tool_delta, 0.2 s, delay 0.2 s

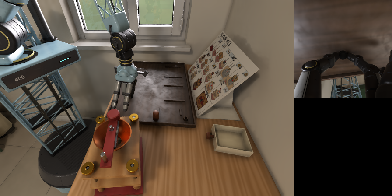R -104 480 583, -1 100 -3, -31 -3 -95, 20, tips 0 -23 176, 30 125 157, 0 21 178, -30 121 160. Camera 1364, -2 66 75, 100 3 0

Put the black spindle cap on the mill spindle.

R500500500500500500484t500505498i500491507m500492497r500492506
